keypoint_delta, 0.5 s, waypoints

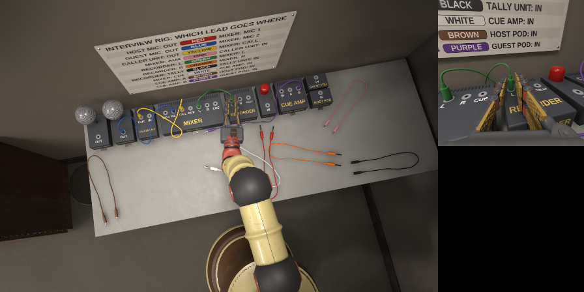R 46 1222 451, 1 8 100, 100 0 -1, 22. Base. Camera 1294, -1 98 21, 100 1 0

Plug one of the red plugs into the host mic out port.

R467450440565512502575522471 B500500500
